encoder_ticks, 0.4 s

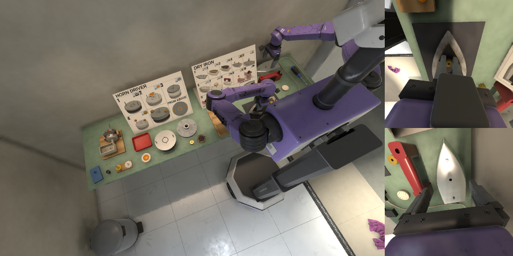R joints 94 39 58 71 83 74 -79, 591 -296 100, 0 0 -100, 100 -7 0, 94. L joints 68 8 75 97 -88 -91 -164, 335 -65 36, 0 0 -100, 96 -28 0, 16. Torso joints 840. Base. Camera -103 511 1108, 42 -11 -90, -42 -90 -9
3112,2495,2707,2856,2989,2891,1150,94,2818,2137,2902,3148,1047,1018,178,16,840,0,0,2048

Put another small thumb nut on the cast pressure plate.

3112,2495,2707,2855,2989,2892,1150,94,2818,2137,2901,3147,1047,1019,162,31,840,0,0,2048
